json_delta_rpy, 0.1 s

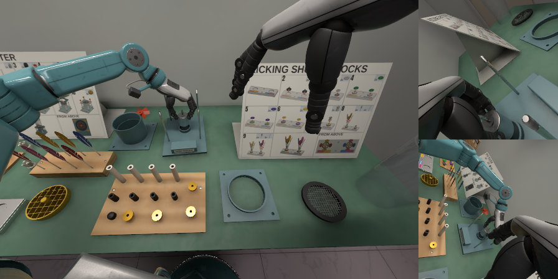R 396 -35 303, 0 0 -100, 52 85 0, 96, tips 15 -12 123, 21 106 124, 4 106 125. L 595 196 85, 0 0 -100, -34 94 0, 31, tips 15 -23 124, 21 -69 125, 4 -68 125. Base. Head 12 49. Camera 215 16 422, 64 13 -76, 21 -98 0

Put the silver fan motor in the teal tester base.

{"left": {"position": {"x": -0.8, "y": -0.4, "z": -5.2}, "grip": 0.17}}
